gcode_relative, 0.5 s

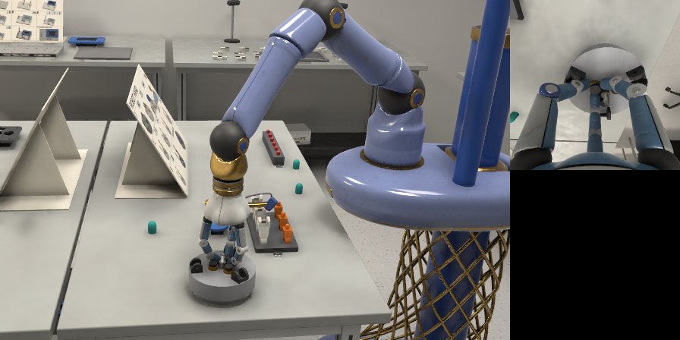R 505 286 885, 0 0 -100, 43 90 1, 18, tips 0 -17 145, 15 9 146, -15 9 146. Base. Camera 621 1336 1526, -15 -91 -39, -99 14 4

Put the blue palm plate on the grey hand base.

G91 G1 X-0.8 Y-12.2 Z23.6 A0.0 B0.0 C-1.5 S50.3
M100 (thumb) 0.0 -19.6 1.1
M100 (index) 15.5 9.4 1.0
M100 (middle) -17.2 9.8 0.5
